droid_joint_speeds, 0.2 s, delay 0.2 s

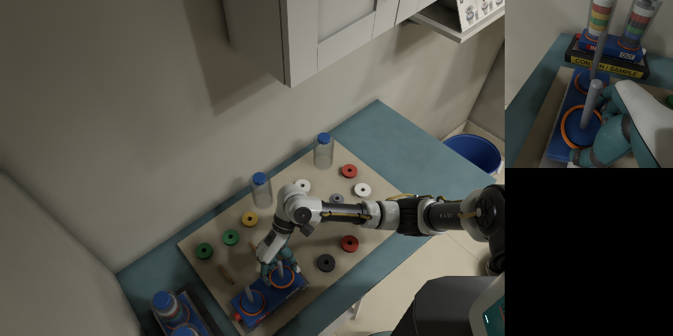R joints 9 28 102 64 -81 -12, 436 -236 925, -22 38 -90, 86 51 0, 44, tips 15 6 124, 15 84 125, 6 45 63, -10 42 56, -22 42 51. Torso joints 446. Base. Camera 372 165 1965, 12 -59 -80, -99 -5 -12

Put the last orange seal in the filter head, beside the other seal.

[-0.05, -0.12, 0.13, -0.34, -0.03, -0.05, 0.70, 0.000, 0.000, 0.000, 0.000, 0.000, 0.000, 0.000, 0.000, 0.000, 0.000, 0.000, 0.000, 0.000, 0.000, 0.000, 0.000, 0.000, 0.000, 0.00]
